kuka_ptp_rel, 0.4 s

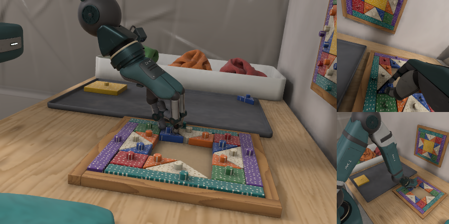R joints 9 31 132 -24 29, 542 -42 825, 17 27 -95, 85 -52 0, 6, tips 15 32 125, 16 62 126, 7 44 69. Torso joints 591. Base. Camera 586 -661 1033, -7 96 -28, 99 10 9

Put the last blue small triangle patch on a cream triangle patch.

PTP_REL {A1 0.03, A2 -1.96, A3 0.29, A4 1.62, A5 -0.40}
GRIP(10.6)
SET_thumb({thumb_x -0.1, thumb_y -3.0, thumb_z -0.1})
SET_index({index_x -0.8, index_y 1.2, index_z -0.3})
SET_middle({middle_x 0.0, middle_y 0.0, middle_z 2.1})
